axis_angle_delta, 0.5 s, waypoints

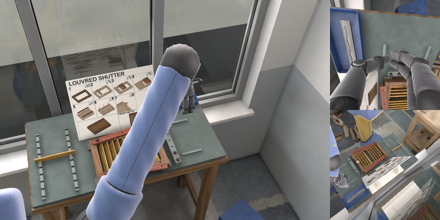R 484 -933 120, -7 2 -100, -94 33 8, 0, tips 0 3 169, 15 25 178, -15 24 178. Base. Camera -363 -111 1386, 52 -43 -74, -61 -79 3

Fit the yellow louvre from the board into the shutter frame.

position: -3.0 9.7 0.1; rotation: -0.35 -0.94 0.00 5.0; thumb: 0.0 0.0 0.0; index: 0.0 0.0 0.0; middle: 0.0 0.0 0.1
base: 0.0 0.0 0.0
